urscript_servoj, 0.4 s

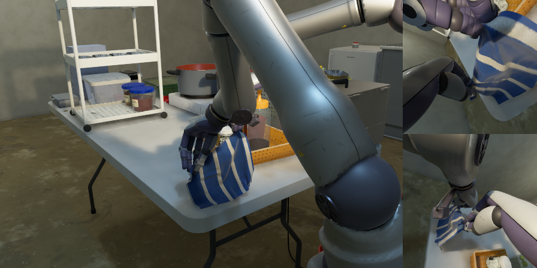R joints -44 57 65 15 41 -48, 488 239 196, 1 6 -100, 17 98 6, 0, tips 17 42 138, 23 55 138, 5 53 139, -12 53 134. L joints 9 24 137 -118 43 106, 465 361 103, -16 34 -93, -96 -29 6, 0, tips 17 -43 138, 23 -58 139, 5 -55 139, -12 -53 134. Camera -368 519 481, 93 -20 -32, -22 -98 -3
servoj([-0.7608, 0.9873, 1.1259, 0.2624, 0.7236, -0.8303]) # right
rq_move(255) # right
set_thumb([0.017, 0.042, 0.138]) # right
set_index([0.023, 0.055, 0.138]) # right
set_middle([0.005, 0.053, 0.139]) # right
set_ring([-0.012, 0.053, 0.134]) # right
servoj([0.1519, 0.4104, 2.3885, -2.0562, 0.7565, 1.8414]) # left
rq_move(255) # left
set_thumb([0.017, -0.043, 0.138]) # left
set_index([0.023, -0.058, 0.139]) # left
set_middle([0.005, -0.055, 0.139]) # left
set_ring([-0.012, -0.053, 0.134]) # left

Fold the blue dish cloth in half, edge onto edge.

servoj([-0.7425, 1.0251, 1.1071, 0.2758, 0.7098, -0.8611]) # right
set_thumb([0.019, 0.063, 0.131]) # right
set_index([0.022, 0.042, 0.133]) # right
set_middle([0.005, 0.046, 0.135]) # right
set_ring([-0.012, 0.054, 0.134]) # right
servoj([0.1610, 0.4271, 2.3798, -2.0735, 0.7577, 1.8536]) # left
rq_move(254) # left
set_thumb([0.018, -0.063, 0.130]) # left
set_index([0.022, -0.046, 0.134]) # left
set_middle([0.005, -0.047, 0.135]) # left
set_ring([-0.013, -0.053, 0.134]) # left
